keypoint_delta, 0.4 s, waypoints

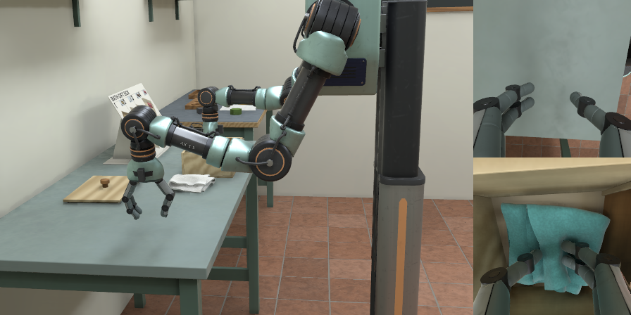R -103 525 2078, 0 100 -3, 14 3 99, 26, tips 0 -22 146, 12 21 147, -12 21 147. L -226 478 1393, 3 98 17, 99 -1 -12, 50, tips 0 34 146, 12 -33 147, -12 -33 147. Base. Camera 563, -1 24 97, 100 2 0

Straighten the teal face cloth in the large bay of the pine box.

R502499514494492465497505481t500496500i500506500m500506500 L500500500496500501504500500t500501500i500500500m500500500 B500500500
